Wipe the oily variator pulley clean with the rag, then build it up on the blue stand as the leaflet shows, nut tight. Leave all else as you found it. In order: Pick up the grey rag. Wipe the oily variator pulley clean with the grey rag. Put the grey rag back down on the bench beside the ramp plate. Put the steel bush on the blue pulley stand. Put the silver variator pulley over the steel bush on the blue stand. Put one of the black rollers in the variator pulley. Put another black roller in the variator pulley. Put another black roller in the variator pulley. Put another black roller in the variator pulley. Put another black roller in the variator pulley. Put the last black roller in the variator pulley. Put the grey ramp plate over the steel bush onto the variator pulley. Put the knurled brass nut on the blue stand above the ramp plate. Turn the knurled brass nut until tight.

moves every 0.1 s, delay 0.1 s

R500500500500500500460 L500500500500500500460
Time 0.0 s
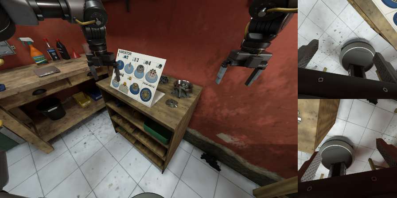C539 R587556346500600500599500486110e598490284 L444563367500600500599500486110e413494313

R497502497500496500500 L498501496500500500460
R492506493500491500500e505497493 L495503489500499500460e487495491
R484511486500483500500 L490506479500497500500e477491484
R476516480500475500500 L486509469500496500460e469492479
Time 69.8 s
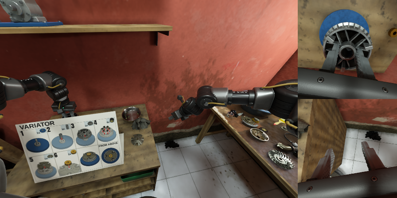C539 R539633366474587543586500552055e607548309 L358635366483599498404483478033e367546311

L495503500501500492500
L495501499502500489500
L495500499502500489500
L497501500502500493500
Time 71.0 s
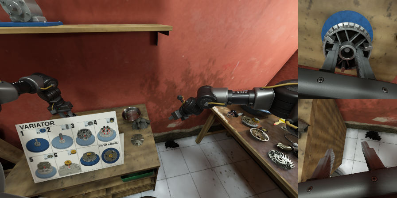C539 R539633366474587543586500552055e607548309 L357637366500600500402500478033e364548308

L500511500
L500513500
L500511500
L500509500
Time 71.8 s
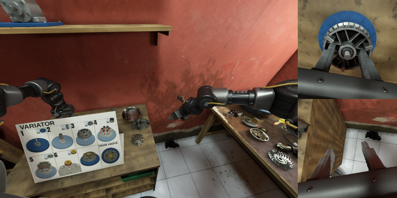C539 R539633366474587543586500552055e607548309 L357644366500600500403500478044e365551309

hold
hold
L500497499
L500488499
L506478501500499500540
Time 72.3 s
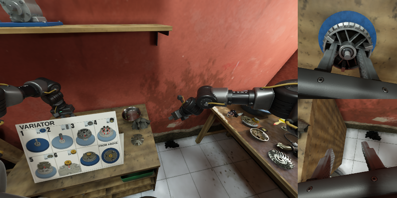C539 R539633366474587543586500552055e607548309 L357643366500600500403500478042e364550308

L517470504500497500540
L533474507500494500540
L550484512500491500529
L560495514500490500500e519494518
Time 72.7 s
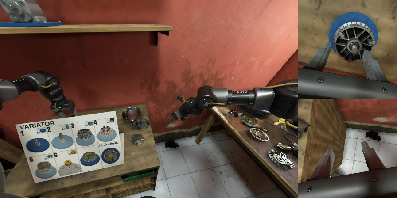C539 R539633366474587543586500552055e607548309 L369633369500600501404500470084e366546310

L564499515499489500500
L564499515500489500500
L564499515500489499500
L564499514500489499500e534495524
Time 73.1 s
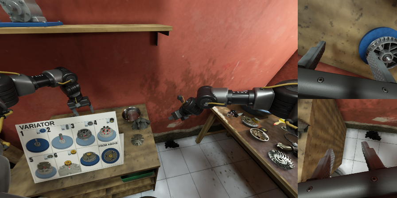C539 R539633366474587543586500552055e607548309 L391632374499600501409500458085e377545319

L563499514500489500500e538493524
L564498514500489500500e541497524
L564499514500488500500e543503523
L564499515500488499500e549498522
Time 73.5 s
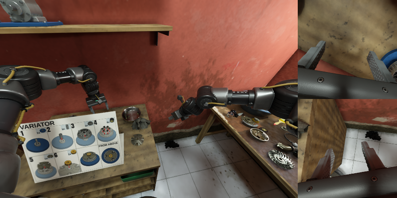C539 R539633366474587543586500552055e607548309 L416632379499600500417500444085e393544329

L563499515500489499500e553496520
L562498514500490500500
L560498513500490500500
L553499512500491500500
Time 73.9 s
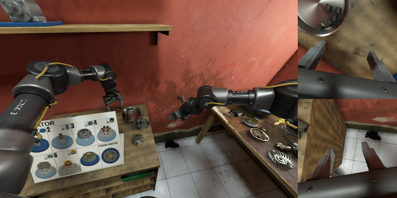C539 R539633366474587543586500552055e607548309 L442632385500600500427500432085e415544336

L542499510500492500500
L529500507501495500500
L516500503501497500500
L507500502
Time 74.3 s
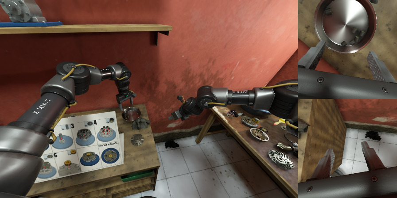C539 R539633366474587543586500552055e607548309 L457631389499600500433500425085e428546338

hold
hold
hold
L500501499500496500460
L500502498500491499460e499499500
